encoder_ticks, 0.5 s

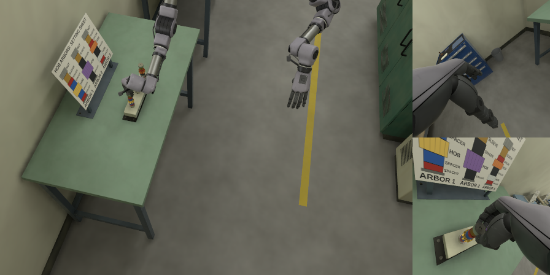R joints 37 3 34 -24 -98 136, 497 -391 160, 0 0 -100, -72 -70 0, 19, tips 10 30 124, 22 65 126, 5 62 124, -12 42 56, -28 40 51. L joints -24 56 122 30 -53 33, 408 432 305, 0 0 -100, -100 0 0, 96, tips 15 12 123, 26 -105 124, 5 -106 125, -16 -106 122, -40 -102 103. Torso joints 738. Base. Camera 1511 223 1677, -49 -9 -87, -23 97 3
2472,2077,2436,1773,932,3597,19,10,30,124,22,65,126,5,62,124,-12,42,56,-28,40,51,1780,2680,3433,2392,1439,2420,96,15,12,123,26,-105,124,5,-106,125,-16,-106,122,-40,-102,103,738,0,0,2048

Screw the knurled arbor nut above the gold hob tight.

2478,2079,2435,1776,928,3599,22,9,29,124,22,67,126,5,64,124,-12,42,57,-28,40,52,1782,2679,3432,2392,1438,2418,96,15,12,123,26,-105,124,5,-106,125,-16,-106,122,-40,-102,103,738,0,0,2048
